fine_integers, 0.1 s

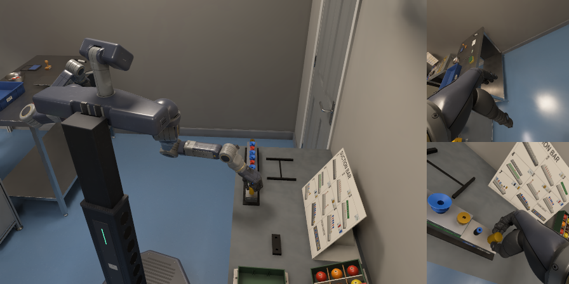R 274 -526 924, 1 0 -100, 20 -98 0, 18, tips 14 30 124, 24 61 125, 6 63 125, -10 40 61, -21 40 55. L 426 451 1184, 0 0 -100, -82 -57 0, 96, tips 15 12 123, 21 -106 124, 4 -106 125, -13 -107 122, -28 -104 102. Base. Camera -927 -802 2023, 77 30 -56, 35 -94 -2
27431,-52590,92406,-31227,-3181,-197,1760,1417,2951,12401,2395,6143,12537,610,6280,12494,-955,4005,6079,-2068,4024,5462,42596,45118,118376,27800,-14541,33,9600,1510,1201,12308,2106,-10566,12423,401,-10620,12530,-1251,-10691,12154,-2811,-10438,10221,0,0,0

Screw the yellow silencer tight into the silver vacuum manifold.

27477,-52577,92412,-31228,3089,-53,230,1712,4391,12021,2293,5418,12334,633,5733,12301,-956,4050,5811,-2072,4016,5259,42567,45072,118400,27801,-14547,42,9600,1510,1201,12308,2106,-10566,12423,400,-10620,12530,-1251,-10691,12154,-2811,-10438,10221,-6,2,1
